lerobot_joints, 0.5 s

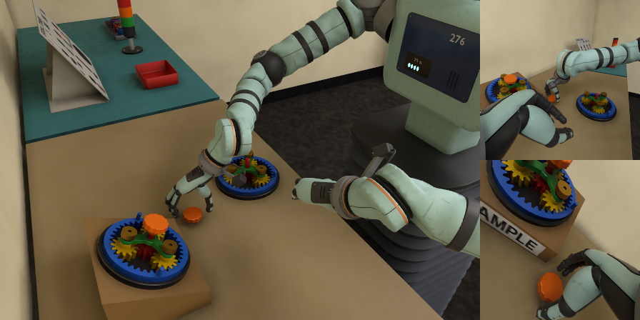R joints 59 26 -59 72 51 -88 99, 596 -104 30, 0 0 -100, 96 -27 0, 60, tips 13 3 105, 18 75 105, 4 76 105. L joints 44 56 -45 109 111 -55 37, 421 78 159, -40 -56 -73, -81 58 0, 3, tips 12 -28 104, 13 -51 106, 5 -37 62. Torso joints 333. Base. Camera 765 490 620, -35 -72 -60, -90 44 0
{"right_j1.pos": 58.9, "right_j2.pos": 25.6, "right_j3.pos": -58.6, "right_j4.pos": 71.8, "right_j5.pos": 51.1, "right_j6.pos": -87.8, "right_j7.pos": 99.1, "right_grip.pos": 75, "right_thumb_x.pos": 12.5, "right_thumb_y.pos": 2.7, "right_thumb_z.pos": 104.7, "right_index_x.pos": 17.9, "right_index_y.pos": 75.2, "right_index_z.pos": 105.0, "right_middle_x.pos": 3.5, "right_middle_y.pos": 75.7, "right_middle_z.pos": 105.1, "left_j1.pos": 44.3, "left_j2.pos": 55.9, "left_j3.pos": -45.0, "left_j4.pos": 109.0, "left_j5.pos": 110.7, "left_j6.pos": -54.8, "left_j7.pos": 37.3, "left_grip.pos": 4, "left_thumb_x.pos": 12.2, "left_thumb_y.pos": -28.1, "left_thumb_z.pos": 104.3, "left_index_x.pos": 13.0, "left_index_y.pos": -50.7, "left_index_z.pos": 105.5, "left_middle_x.pos": 5.4, "left_middle_y.pos": -36.6, "left_middle_z.pos": 62.1, "t1.pos": 333.0, "forward.pos": 0.0, "left.pos": 0.0, "turn_left.pos": 0.0}

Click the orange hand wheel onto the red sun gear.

{"right_j1.pos": 58.5, "right_j2.pos": 25.0, "right_j3.pos": -59.1, "right_j4.pos": 70.4, "right_j5.pos": 49.9, "right_j6.pos": -86.0, "right_j7.pos": 98.5, "right_grip.pos": 41, "right_thumb_x.pos": 12.6, "right_thumb_y.pos": 13.9, "right_thumb_z.pos": 104.8, "right_index_x.pos": 17.9, "right_index_y.pos": 63.1, "right_index_z.pos": 105.1, "right_middle_x.pos": 3.6, "right_middle_y.pos": 60.5, "right_middle_z.pos": 105.2, "left_j1.pos": 44.3, "left_j2.pos": 55.9, "left_j3.pos": -45.0, "left_j4.pos": 109.0, "left_j5.pos": 110.7, "left_j6.pos": -54.8, "left_j7.pos": 37.2, "left_grip.pos": 4, "left_thumb_x.pos": 11.8, "left_thumb_y.pos": -27.7, "left_thumb_z.pos": 104.3, "left_index_x.pos": 13.4, "left_index_y.pos": -50.6, "left_index_z.pos": 105.3, "left_middle_x.pos": 5.7, "left_middle_y.pos": -37.0, "left_middle_z.pos": 61.8, "t1.pos": 333.0, "forward.pos": -0.1, "left.pos": 0.0, "turn_left.pos": 0.0}
